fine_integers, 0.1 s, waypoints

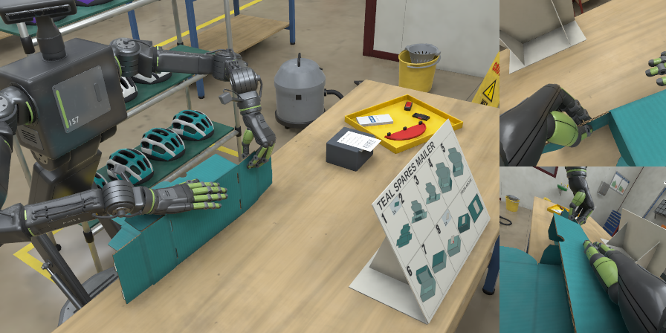R 498 -47 964, -6 40 -92, 52 79 31, 29, tips 52 104 76, 27 143 97, 4 153 102, -18 147 95, -40 123 85. L 537 172 999, -23 -30 -92, -97 1 24, 0, tips 15 -36 125, 21 -50 125, 4 -52 125, -12 -51 122, -28 -49 109. Base. Camera 1268 -747 1768, -52 65 -55, 81 59 -7
49819,-4699,96365,-7800,-28175,-5591,2938,5207,10381,7593,2675,14328,9729,390,15311,10185,-1771,14747,9469,-3999,12308,8499,53651,17217,99941,19741,-19187,601,0,1542,-3609,12459,2112,-5008,12513,376,-5157,12504,-1236,-5092,12248,-2797,-4876,10877,0,0,0

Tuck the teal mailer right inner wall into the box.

50218,-3258,96320,-7737,-28217,-5635,2930,5124,10365,7685,2670,14340,9714,379,15373,10139,-1777,14762,9470,-4011,12216,8498,53596,17206,99904,19815,-19103,653,0,1630,-4856,12058,2079,-4572,12357,391,-4990,12426,-1171,-4684,12068,-2790,-4851,10921,-28,-1,-2
